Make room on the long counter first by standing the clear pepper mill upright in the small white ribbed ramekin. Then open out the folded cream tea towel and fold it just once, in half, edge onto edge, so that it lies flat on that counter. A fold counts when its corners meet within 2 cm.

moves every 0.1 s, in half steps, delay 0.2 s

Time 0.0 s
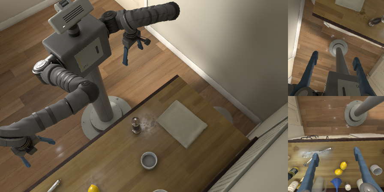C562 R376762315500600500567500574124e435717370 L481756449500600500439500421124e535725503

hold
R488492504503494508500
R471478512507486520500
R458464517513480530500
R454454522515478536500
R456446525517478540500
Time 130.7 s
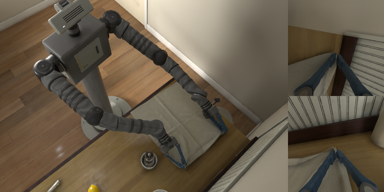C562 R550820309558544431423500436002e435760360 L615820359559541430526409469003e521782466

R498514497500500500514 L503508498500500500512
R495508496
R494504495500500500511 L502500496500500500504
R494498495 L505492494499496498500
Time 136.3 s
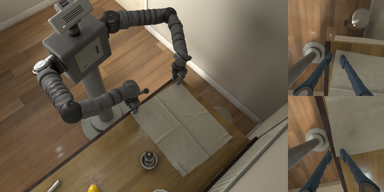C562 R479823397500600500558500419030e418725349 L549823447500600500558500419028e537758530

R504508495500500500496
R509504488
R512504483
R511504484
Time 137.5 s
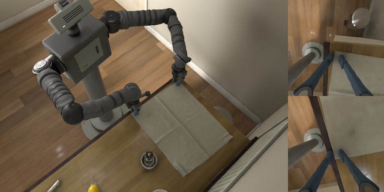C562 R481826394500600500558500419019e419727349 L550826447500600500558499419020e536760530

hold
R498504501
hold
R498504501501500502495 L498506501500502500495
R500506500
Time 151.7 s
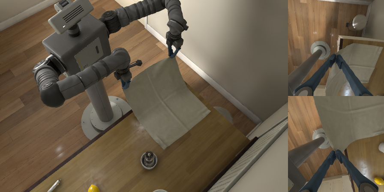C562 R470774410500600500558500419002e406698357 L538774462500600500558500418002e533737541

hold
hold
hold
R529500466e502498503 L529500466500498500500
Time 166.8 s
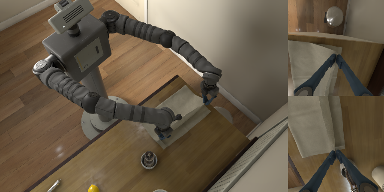C562 R521806347502600497561497421002e437733365 L589806399510598486560483422002e531750474

hold
hold
hold
hold
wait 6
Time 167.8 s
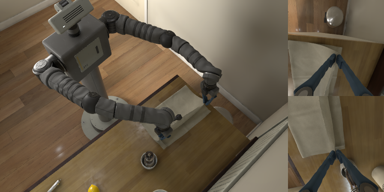C562 R521806348502600497561497421002e437733365 L589806399510598486560483422002e531750474

hold
hold
hold
hold
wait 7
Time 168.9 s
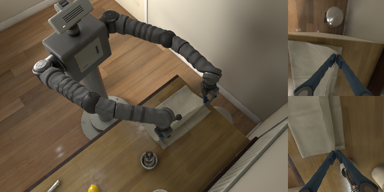C562 R521806348502600497561497421002e437733365 L589806399510598486560483422002e531750474

hold
hold
hold
hold
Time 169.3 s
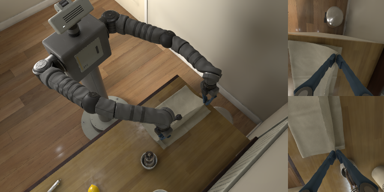C562 R521806348502600497561497421002e437733365 L589806399510598486560483422002e531750474

hold
hold
hold
hold
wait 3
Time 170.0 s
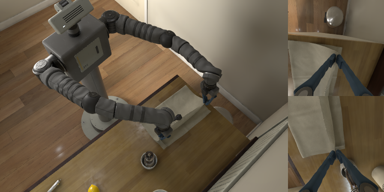C562 R520806348502600497561497421002e437733365 L589806399510598486560483422002e531750474

hold
hold
hold
hold
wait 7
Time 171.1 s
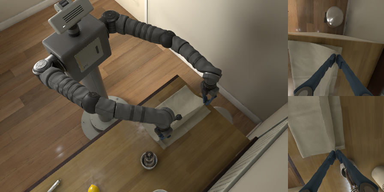C562 R521806348502600497561497421002e437733365 L589806399510598486560483422002e531750474

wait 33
R497494502 L498494504
R484470519 L484470522506500505500
R469442538501500502500 L470442543512500509500
R457420555504500502500 L457420560517500512500
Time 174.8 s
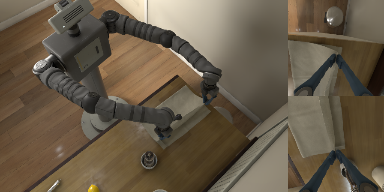C562 R520806348502600497561497421002e437733365 L589806399510599486560483422002e532750474

R451414565505500504500 L451414567518500514500
R448414567 L449416571518500514500
R447418570505500504500 L446418571514500512500
R446424571 L445424574
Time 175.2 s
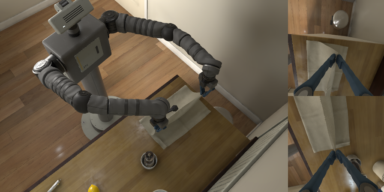C562 R514793356502600498561498421002e430722361 L582793409505600494560493421002e534743480

R444434572 L444432575e514468585
R444442572 L444442575504500505500e512478589
R444450572 L443452573
R446464571 L446464571
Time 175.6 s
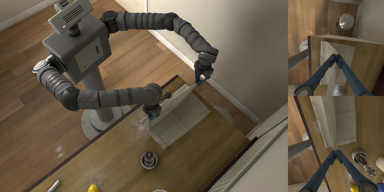C562 R506782367501600500561499421002e422711359 L575782419502600499560498420002e536735493

R451476565 L449478566
R464490545 L465490546
R482496523
hold
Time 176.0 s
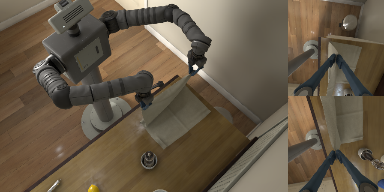C562 R497775379501600500561499421002e415705358 L565775431501600500560499420002e537733507

L498500501
hold
hold
hold
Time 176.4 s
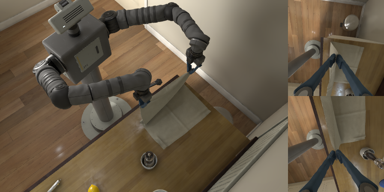C562 R494775382500600500561500421002e414704358 L563775434500600500560500420002e537733510

hold
hold
hold
hold
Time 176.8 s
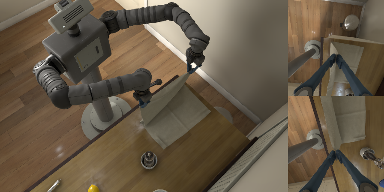C562 R494775382500600500561500421002e414704358 L563775434500600500560500420002e537733510

hold
hold
hold
hold
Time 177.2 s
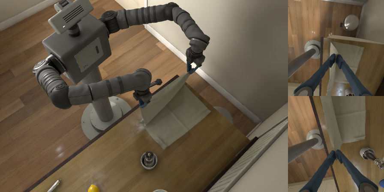C562 R494775382500600500561500421002e414704358 L563775434500600500560500420002e537733510

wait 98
R484478519 L484478519
R470460540 L469460538
R455454559 L455454559
R449468566 L449468566
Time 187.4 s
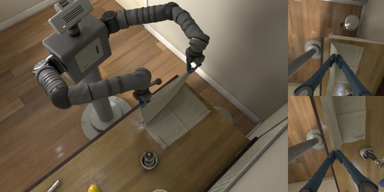C562 R493773383500600500561500421002e414703358 L562773436500600500560500420002e537732511

R450498563 L453498563
R455522557 L455522557
R471542537 L471542537
R491550512 L490552513
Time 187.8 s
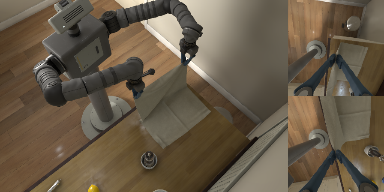C562 R486769392501600500561499421002e409699358 L555769445501600500560499420002e536730522

R516550481501500502500e515522494 L516550481e508532484
R535544456 L535544454
R549538435 L549538435
R556534425 L557534427
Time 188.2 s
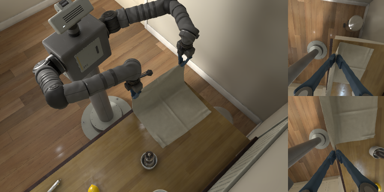C562 R483776396500600500561500421002e410701356 L552776449500600500560500420002e536735527

R560532420 L559532423
R558530424 L557530427
R542522446 L540522447
L523512470
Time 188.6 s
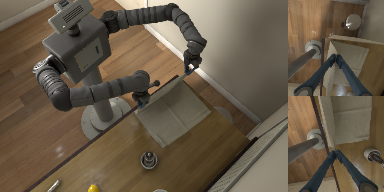C562 R493783383499600501561501421002e414706356 L562783436499600501560501420002e538737514

hold
hold
hold
hold
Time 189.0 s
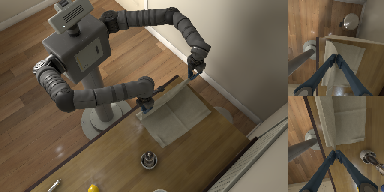C562 R497785378500600500561500421002e417709356 L566785430500600500560500420002e538738507

hold
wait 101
R516516485500502500500 L520516480500502500500
R532532469500506500500 L539532458500504500500
R543548455 L553548440500506500500
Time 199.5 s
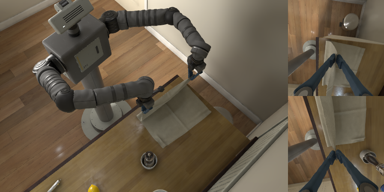C562 R497785378500600500561500421002e417709356 L566785430500600500560500420002e538738507

R546554448500506500500 L556554435
R545556443 L552556436
R547558439 L551558434
R547558437 L549560433495502494500
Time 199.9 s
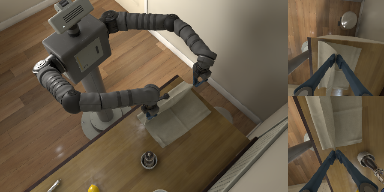C562 R504792370499600501558501419002e422715357 L574792421499600500558501419002e537740496

R545556436 L548556434490500490500
R541552439 L546552438485500486500
R539548443 L544548442481500484500
R536544448 L539544445481500484500
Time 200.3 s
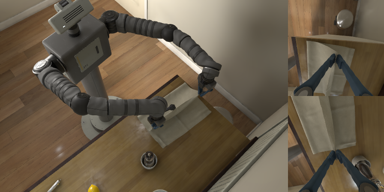C562 R512802360499600501558501418002e429724359 L582802410501600497558497419002e534744481

R532540456 L534540452482500486500
R521528472 L522526466
L512514483
hold
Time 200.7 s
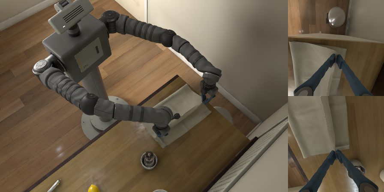C562 R518809352499600501558501418002e435733363 L589810401508599488557485419002e532750476

R502500499499500498500
L501500502499500498500
L501500502
hold
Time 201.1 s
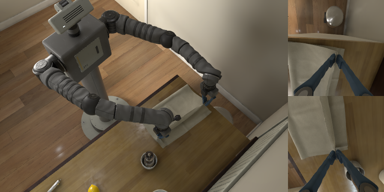C562 R519811351500600500558500418002e437735364 L590810400510599486557483420002e532751475

hold
hold
L500500500
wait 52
R509514486490500493500 L510514487488500491500e510530527
R518530474479500486500 L519528476477500482500
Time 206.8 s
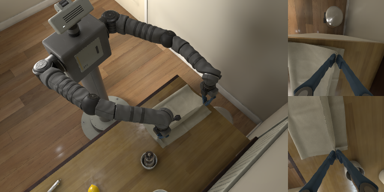C562 R519810351500600500558500418002e437735363 L590810400510598486557482420002e532752476

R525542466473500480500 L524540469469500478500
R526544465473500480500 L525540466469500478500
R523544470482500486500 L520540470476500485500
R519544476 L516542475
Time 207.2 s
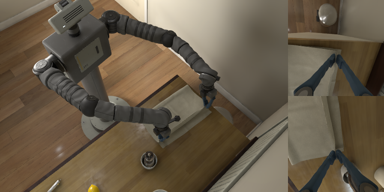C562 R521815347507599489557487419002e435735362 L593815396519595474555468423002e534758482

R516542481 L516540481
R511536484 L511534484
R507522490 L507522490499500498500
hold
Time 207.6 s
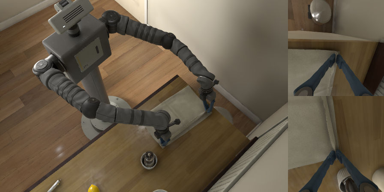C562 R525823342512598484557480420002e436739361 L595822392523592467553460425002e534765484

R502502499499500498500
R500500500
hold
hold
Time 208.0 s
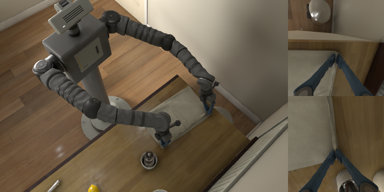C562 R525825342512598484557480420002e437742362 L596824391524591467553459425002e533766482

hold
hold
hold
hold
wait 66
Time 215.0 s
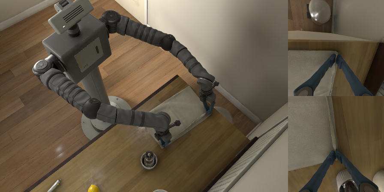C562 R525825342512598483557479420002e436742362 L596824391524591467553459425002e533766482

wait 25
R502500499500500500510 L500500500500500500510
R502498499500500500511 L502498499500500500512
R502498499
R502498499500500500508 L502498496
R502498496
